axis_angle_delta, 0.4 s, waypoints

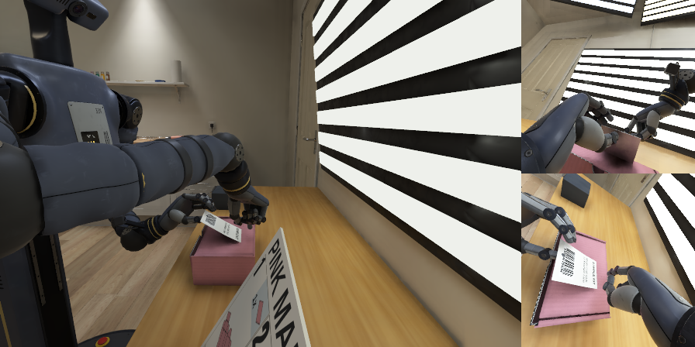R 488 -80 112, -4 -9 -99, 47 88 -10, 0, tips 33 78 95, 29 110 122, 5 41 64, -10 38 58, -22 37 54. L 388 4 136, 93 -36 0, -24 -63 -74, 20, tips 15 -28 125, 20 -64 125, 4 -63 125, -12 -64 122, -28 -66 109. Base. Camera 523 -605 376, 1 98 -22, 100 -1 2

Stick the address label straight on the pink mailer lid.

right position: -1.2 0.4 0.9; thumb: 0.0 -0.1 0.0; index: 0.0 0.0 0.0; middle: 0.0 0.0 0.0; ring: 0.0 0.0 0.0; little: 0.0 0.0 0.0
left position: 1.7 0.4 -0.1; rotation: 0.01 -0.01 -1.00 2.8; gripper: 1.9; thumb: 0.0 -0.1 -0.1; index: 0.0 -0.1 0.0; middle: 0.0 0.0 0.0; ring: 0.0 0.0 0.0; little: 0.0 0.0 -0.1
base: 0.0 0.0 0.0
